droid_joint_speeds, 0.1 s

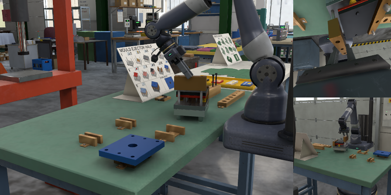R joints -9 28 90 -4 99 -6, 351 28 1039, -59 -17 -79, 27 -96 0, 26. Torso joints 513. Base. Camera -176 1190 1252, 52 -82 -23, -85 -53 -1

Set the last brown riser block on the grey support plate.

[0.00, 0.10, 0.08, 0.00, -0.19, 0.01, 1.00, 0.000, 0.000, 0.000, 0.00]
